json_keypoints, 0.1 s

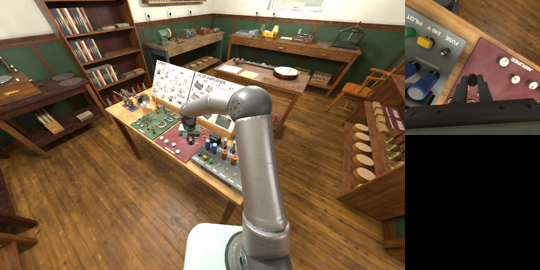R 532 267 116, 1 0 -100, -3 100 0, 18. Head 5 46. Camera 13 157 718, 70 6 -72, 8 -100 0
{"arm": {"points": [531.2, 266.7, 236.1, 532.7, 247.7, 116.1, 531.7, 285.7, 116.1]}, "head": [0.079, 0.799]}

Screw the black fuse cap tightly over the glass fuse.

{"arm": {"points": [516.9, 249.6, 241.0, 519.9, 232.4, 121.0, 513.8, 266.8, 121.0]}, "head": [0.077, 0.799]}
